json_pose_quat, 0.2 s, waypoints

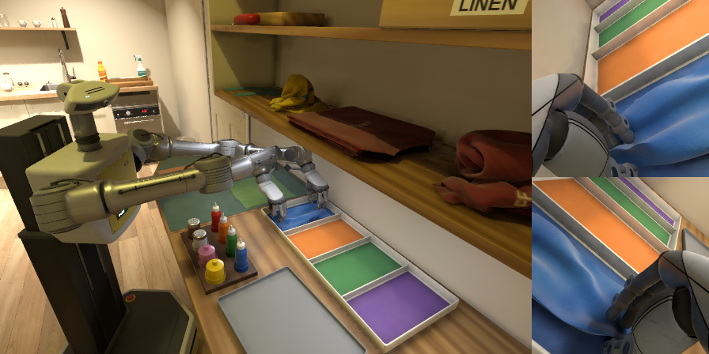R 643 142 23, 4 -6 -100, 59 -81 7, 21, tips 16 33 134, 27 69 137, 7 70 136, -11 45 67. L 810 236 22, 5 -5 -100, -64 76 -7, 21, tips 16 -32 134, 26 -69 136, 7 -69 135, -11 -44 68. Base. Camera 605 -822 699, -1 89 -46, 100 2 2
{"right": {"position": [0.643, 0.142, 0.023], "rotation": [0.033, 0.951, 0.308, 0.009], "gripper": 0.021, "thumb": [0.016, 0.033, 0.134], "index": [0.027, 0.069, 0.137], "middle": [0.007, 0.070, 0.136], "ring": [-0.011, 0.045, 0.067]}, "left": {"position": [0.810, 0.236, 0.022], "rotation": [0.013, -0.343, 0.939, -0.033], "gripper": 0.021, "thumb": [0.016, -0.032, 0.134], "index": [0.026, -0.069, 0.136], "middle": [0.007, -0.069, 0.135], "ring": [-0.011, -0.044, 0.068]}, "base": [0.000, 0.000, 0.000]}

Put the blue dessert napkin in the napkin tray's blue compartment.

{"right": {"position": [0.639, 0.148, 0.022], "gripper": 0.036, "thumb": [0.015, 0.024, 0.134], "index": [0.026, 0.077, 0.136], "middle": [0.006, 0.077, 0.135], "ring": [-0.011, 0.044, 0.071]}, "left": {"position": [0.806, 0.241, 0.023], "gripper": 0.036, "thumb": [0.014, -0.025, 0.134], "index": [0.025, -0.076, 0.135], "middle": [0.007, -0.076, 0.135], "ring": [-0.011, -0.044, 0.071]}}
